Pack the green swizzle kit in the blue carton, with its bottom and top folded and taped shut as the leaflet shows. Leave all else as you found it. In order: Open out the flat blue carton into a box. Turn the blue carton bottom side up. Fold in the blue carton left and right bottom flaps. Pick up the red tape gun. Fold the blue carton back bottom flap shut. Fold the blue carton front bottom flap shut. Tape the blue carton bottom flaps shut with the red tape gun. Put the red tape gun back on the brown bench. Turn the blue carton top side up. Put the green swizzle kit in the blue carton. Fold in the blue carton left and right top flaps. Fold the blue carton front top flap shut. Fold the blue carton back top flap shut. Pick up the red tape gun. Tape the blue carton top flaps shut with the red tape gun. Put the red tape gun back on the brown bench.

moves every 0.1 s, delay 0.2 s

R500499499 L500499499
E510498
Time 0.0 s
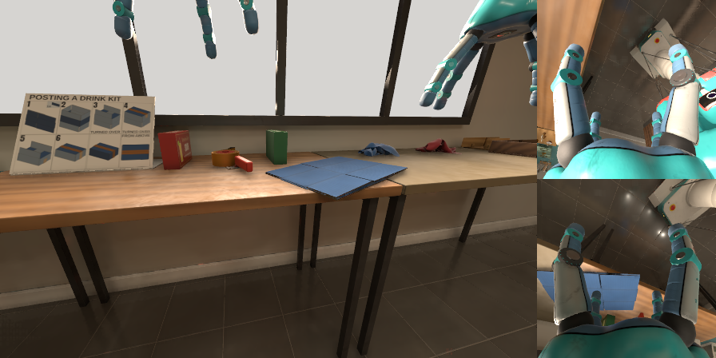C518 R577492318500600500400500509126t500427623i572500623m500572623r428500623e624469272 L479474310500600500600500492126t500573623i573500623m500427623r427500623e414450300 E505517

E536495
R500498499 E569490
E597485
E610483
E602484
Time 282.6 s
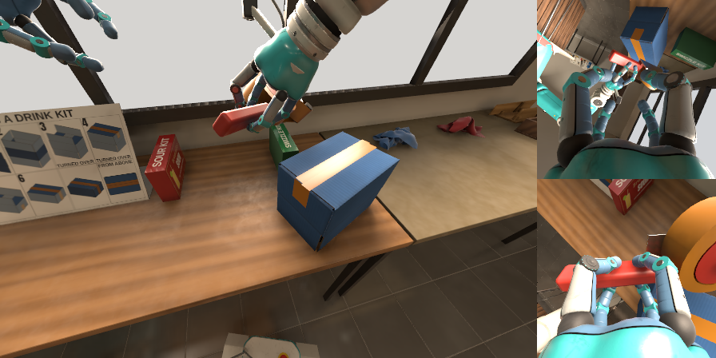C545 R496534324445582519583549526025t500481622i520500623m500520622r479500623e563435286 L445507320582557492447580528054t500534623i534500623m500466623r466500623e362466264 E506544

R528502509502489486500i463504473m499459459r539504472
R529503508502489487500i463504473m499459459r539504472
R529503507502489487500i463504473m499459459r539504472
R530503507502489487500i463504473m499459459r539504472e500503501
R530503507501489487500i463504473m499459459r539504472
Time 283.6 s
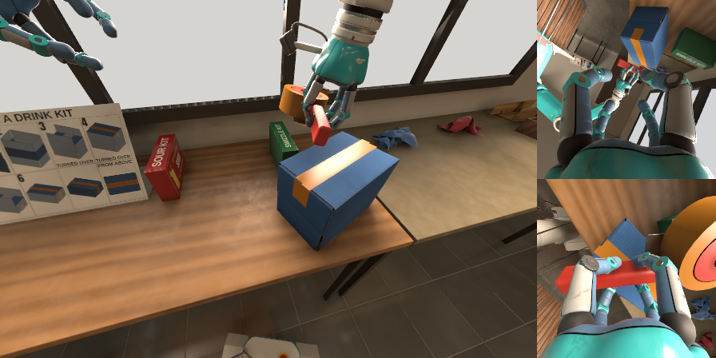C545 R525540333483598505580511558025t500481622i520500623m500520622r479500623e557435286 L445507320582557492447580528054t500534623i534500623m500466623r466500623e362466263 E506544

R527503507502490488500i463504472m499459459r539504472
R516501504502494493500i463504472m499459459r539504472
R505498501i463504472m499459459r539504472
Ri463504472m499459459r539504472 L499498498
Ri463504472m499459459r539504472
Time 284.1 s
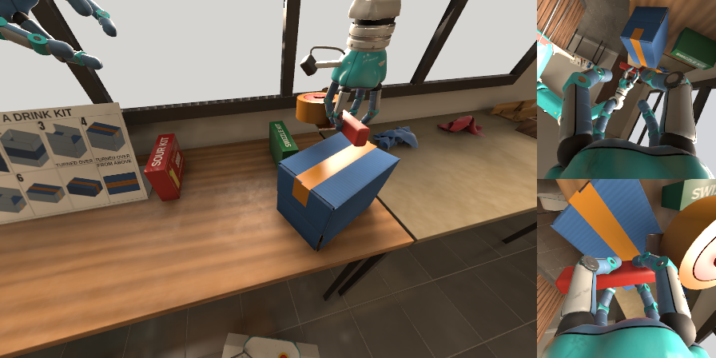C545 R541543338505600505568493573025t500481622i520500623m500520622r479500623e560439287 L445507320582557492447580528054t500534623i534500623m500466623r466500623e362466263 E506544

Ri463504472m499459458r539504472
Ri463504472m499459459r539504472
R499497498i463504472m499459459r538504472
R499496498502500501500i463504472m499459459r538504472
Ri463504472m499459459r538504472
R500496499i463504472m499459459r538504472
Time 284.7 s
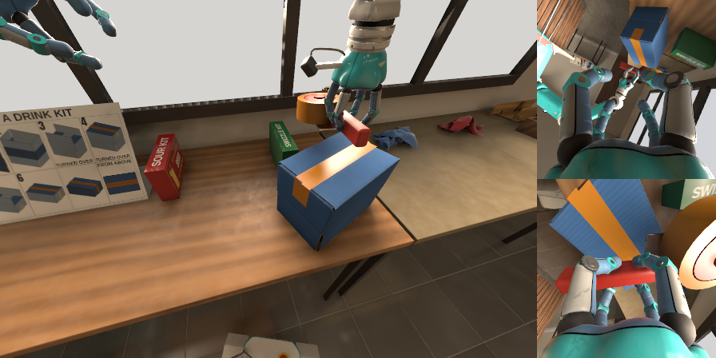C545 R541543338505600505567493573025t500481622i520500623m500520622r479500623e560440287 L445507320582557492447580528054t500534623i534500623m500466623r466500623e362466263 E506544

Ri463504472m499459459r538504472
Rt500528481i463504472m499459459r538504472
Ri463504472m499459459r538504473 B500500503
Ri463504472m499459459r538504473 B500500513
Ri463504472m499459459r538504473 B500500529
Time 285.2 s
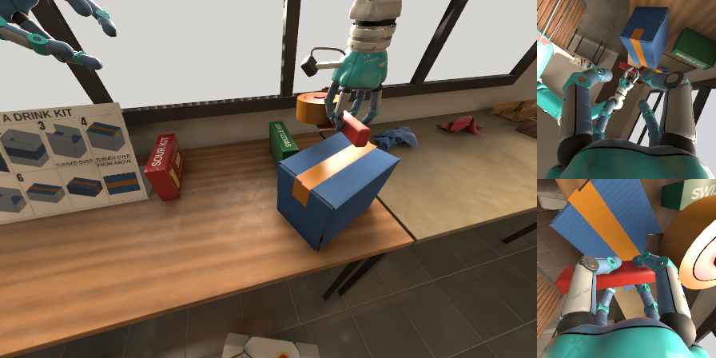C545 R541543338505600505567493573025t500481622i520500623m500520622r479500623e560439287 L445507320582557492447580528054t500534623i534500623m500466623r466500623e362466263 E506544

R498497498i463504472m499459459r538504473 B500501544
Ri463504472m499459459r538504473 L498498497 B500502555
Ri463504472m499459459r538504473 L498499498 B500504563
R499498501i463504472m499459459r538504473 B500506570
R499497501i463504472m499459459r538504473 B501508572
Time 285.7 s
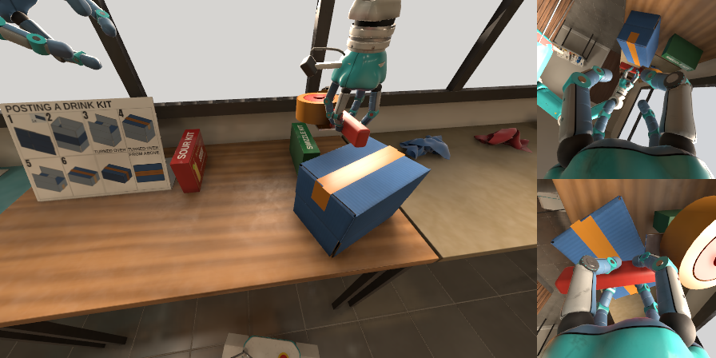C545 R541543337504600505568493573025t500481622i520500623m500520622r479500623e562439286 L445506320582557492447580528054t500534623i534500623m500466623r466500623e363466267 E506544

Ri463504472m499459459r538504473 L499498499 B501511569
Ri463504472m499459459r538504473 B500514561
Ri463504471m499459458r538504472 B499516552
Ri463504471m499459458r538504472 B499518546
Ri463504471m499459458r538504472 B499521535
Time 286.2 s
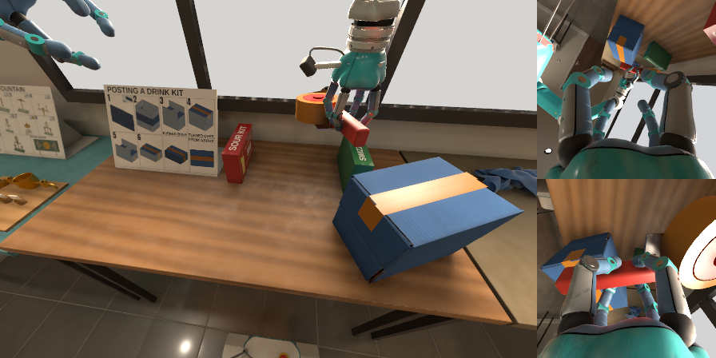C545 R541543338505600505567493573025t500481622i520500623m500520622r479500623e562439286 L444507320582557492447580528054t500534623i534500623m500466623r466500623e363466266 E506544

Ri463504471m499459458r538504472 B499522522
R501497499i463504471m499459458r538504472 L501498499
Ri463504471m499459458r538504473
Ri463504471m499459458r538504473
Ri463504471m499459458r538504473 L500499499
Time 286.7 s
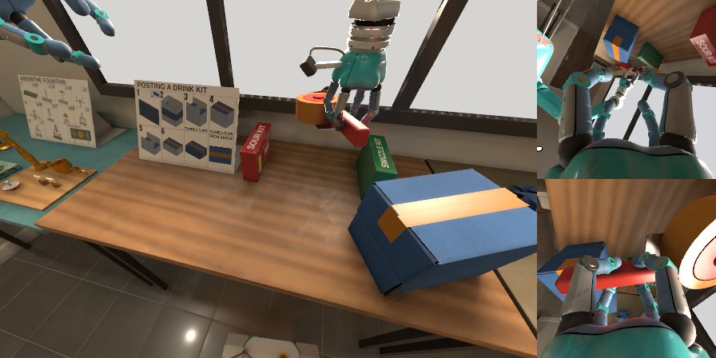C545 R541543337505600505567493573025t500481622i520500623m500520622r479500623e560439287 L444506320582557492447580528054t500534623i534500623m500466623r466500623e362466263 E506544

Ri463504471m499459458r538504473
Ri463504471m499459458r538504473
Ri463504471m499459458r538504473
Ri463504471m499459458r538504473
Ri463504471m499459458r538504473
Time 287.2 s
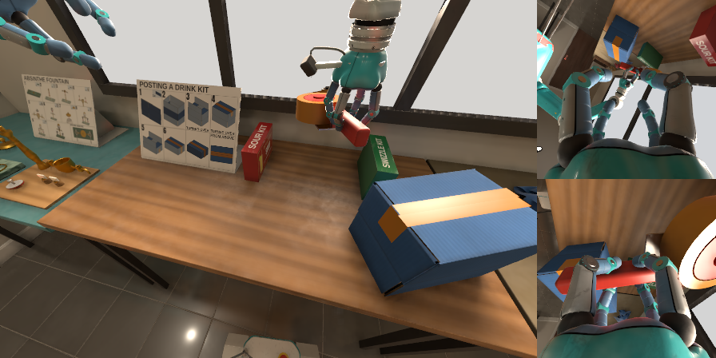C545 R541543337505600505567493573025t500481622i520500623m500520622r479500623e560439287 L445507320582557492447580528054t500534623i534500623m500466623r466500623e362466263 E506544

Ri463504471m499459458r538504473
R500498499i463504471m499459458r538504473 L500500499 B500500500
R500502499i463504471m499459458r538504473e508506501 L500503498e500506500
R498507497i463504471m499459458r538504473e514515502 L499508496e500513499
R503514498i463504471m499459458r538504473e517521503 L502515499e501521502
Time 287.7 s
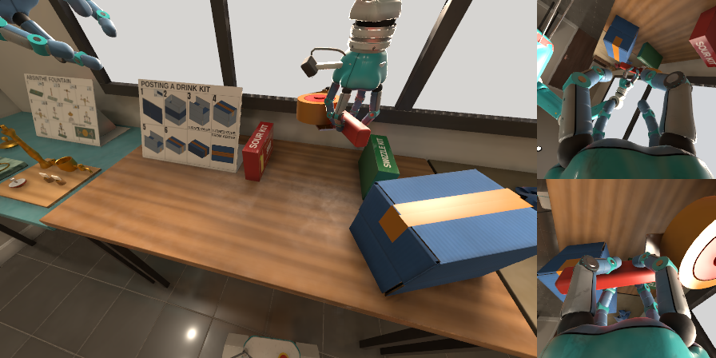C545 R541544337505600505568493573025t500481622i520500623m500520622r479500623e560439287 L445507320582557492447580528054t500534623i534500623m500466623r466500623e362466263 E506544

R503520501i463504471m499459458r538504473e515525503 L503521503500501500500e501525503
R502525500i463504471m499459458r538504473e514530503 L501526501e501528502
R499524497i463504471m499459458r538504473e511531503 L499526497e500528500
R498521497i463504471m499459458r538504473e509530502 L498524495e500526499
R498519499i463504471m499459458r538504473e507528502 L498521497500499500500e499523499
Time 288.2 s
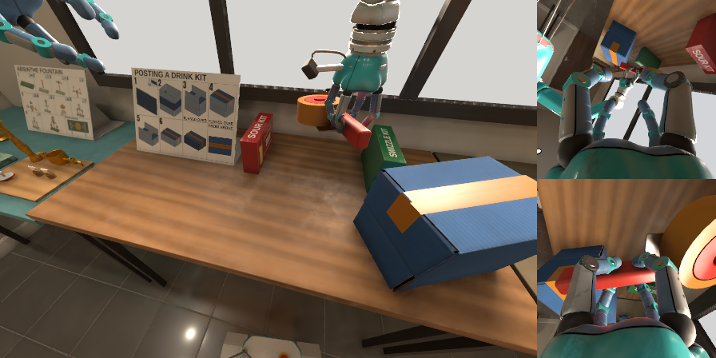C545 R541545337505600505568493573025t500481622i520500623m500520622r479500623e568441288 L445508320582557491447580528054t500534623i534500623m500466623r466500623e362466263 E506544

R499521501i462504471m499459458r538504473e507528501 L499521499e499523498
R499522501i462504471m499459458r538504473e507528501 L500522500e499524499
R499519499i462504471m499459458r538504473e507526501 L500521499e500524500
R500518499i462504470m499459458r538504473e508526501 L499521498e500524500
R500519498i462504470m499459458r538504473e508527501 L499521498e500524500
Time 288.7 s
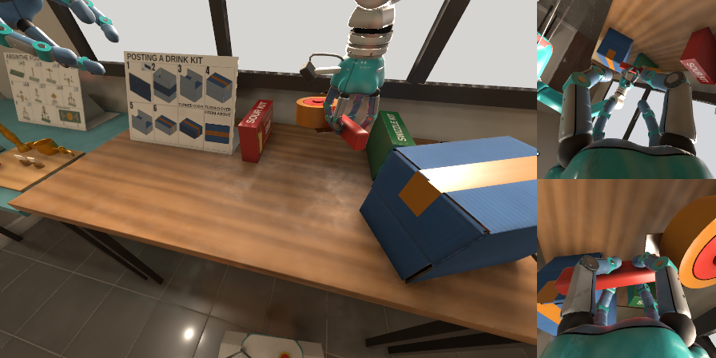C545 R541545337505600505567493574025t500481622i520500623m500520622r479500623e573445290 L445508320582557492447580527054t500534623i534500623m500466623r466500623e362467263 E506544

R500520499i462504470m499459458r538504473e508528501 L500521499e500524500
R499518500i462504471m499459458r538504474e509528501 L500519499e500523500
R500514499i462504471m499459458r538504474e511526500 L500516498e499522499
R500509498t500528482i462504471m499459458r538504474e511521500 L500510498e500517499
Ri462504471m499459458r538504474e509515500 L500504498
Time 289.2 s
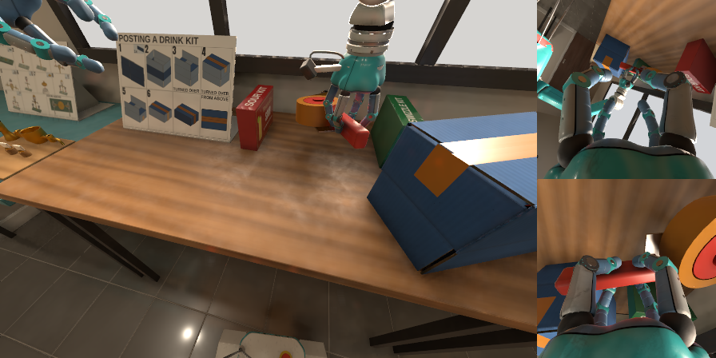C545 R541544338505600505567493573025t500481622i520500623m500520622r479500623e577449290 L444508320582557492447580527054t500534623i534500623m500466623r466500623e362468263 E506544

Ri462504471m499459458r538504474e505507501
Ri462504471m499459458r538504474e503504501
Ri462504471m499459458r538504474e503505501
Ri462504471m499459458r538504474e504505501
Ri462504471m499459458r538504474e504505501
